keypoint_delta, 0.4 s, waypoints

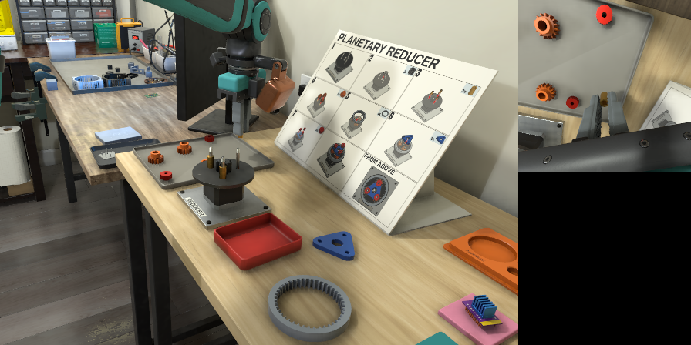R -22 323 888, 0 100 0, 53 0 85, 11. Camera 394, 2 43 90, 100 -5 0

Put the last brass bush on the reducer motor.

R501445454510500506489500492
